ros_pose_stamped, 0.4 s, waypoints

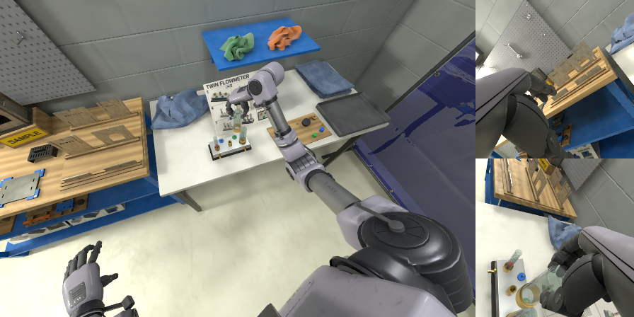R 593 -349 1093, 1 1 -100, 86 51 1, 30, tips 15 25 124, 23 70 125, 5 70 125, -12 43 55, -28 39 51. L 433 322 1016, 48 6 -88, -88 8 -47, 96, tips 15 12 123, 26 -105 124, 5 -106 125, -16 -106 122, -40 -102 103. Base. Head -39 62. Camera 210 -40 1614, 36 -29 -88, -63 -78 0
right_pose: {position: {x: 0.5934, y: -0.3492, z: 1.0932}, orientation: {x: 0.497, y: 0.868, z: 0.005, w: 0.002}}
right_gripper: {position: 0.0300}
right_thumb: {thumb_x: 0.0153, thumb_y: 0.0248, thumb_z: 0.1238}
right_index: {index_x: 0.0225, index_y: 0.0698, index_z: 0.1249}
right_middle: {middle_x: 0.0050, middle_y: 0.0699, middle_z: 0.1246}
right_ring: {ring_x: -0.0118, ring_y: 0.0431, ring_z: 0.0553}
right_little: {little_x: -0.0276, little_y: 0.0394, little_z: 0.0507}
left_pose: {position: {x: 0.4331, y: 0.3217, z: 1.0163}, orientation: {x: -0.662, y: 0.707, z: -0.145, w: 0.201}}
left_gripper: {position: 0.0960}
left_thumb: {thumb_x: 0.0150, thumb_y: 0.0120, thumb_z: 0.1231}
left_index: {index_x: 0.0259, index_y: -0.1054, index_z: 0.1244}
left_middle: {middle_x: 0.0050, middle_y: -0.1062, middle_z: 0.1253}
left_ring: {ring_x: -0.0161, ring_y: -0.1063, ring_z: 0.1217}
left_little: {little_x: -0.0397, little_y: -0.1020, little_z: 0.1032}
base: {forward: 0.0000, left: 0.0000, turn_left: 0.000}
head: {pan: -0.679, tilt: 1.084}

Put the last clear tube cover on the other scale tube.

right_pose: {position: {x: 0.5932, y: -0.3499, z: 1.0937}, orientation: {x: 0.498, y: 0.867, z: 0.006, w: 0.001}}
right_gripper: {position: 0.0154}
right_thumb: {thumb_x: 0.0162, thumb_y: 0.0413, thumb_z: 0.1193}
right_index: {index_x: 0.0216, index_y: 0.0615, index_z: 0.1230}
right_middle: {middle_x: 0.0050, middle_y: 0.0607, middle_z: 0.1217}
right_ring: {ring_x: -0.0116, ring_y: 0.0423, ring_z: 0.0559}
right_little: {little_x: -0.0274, little_y: 0.0395, little_z: 0.0506}
left_pose: {position: {x: 0.4334, y: 0.3216, z: 1.0165}, orientation: {x: -0.662, y: 0.707, z: -0.145, w: 0.201}}
base: {forward: 0.0000, left: 0.0001, turn_left: 0.012}
